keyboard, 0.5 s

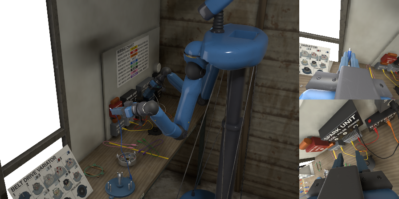R -14 985 2268, -60 80 3, 57 40 72, 40. L -180 806 1635, -87 28 40, 42 0 91, 11. Base. Camera 1256, 0 41 91, 100 -1 0

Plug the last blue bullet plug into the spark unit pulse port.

R> d3 s6 k10 e9 j3 L> a27 r68 w33 i2 e6 j4 x11
